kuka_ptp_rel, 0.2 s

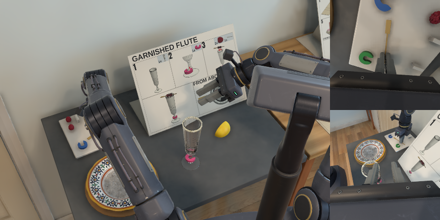R joints 1 21 23 98 31 50 97, 450 30 262, 8 82 -57, 100 -9 0, 31. L joints 11 51 -2 59 -19 67 -60, 606 348 22, 0 0 -100, 82 57 0, 2. Torso joints 455. Base. Camera -421 273 1150, 68 -10 -72, -17 -99 -2

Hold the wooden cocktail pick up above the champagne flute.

L: GRIP(0.4)
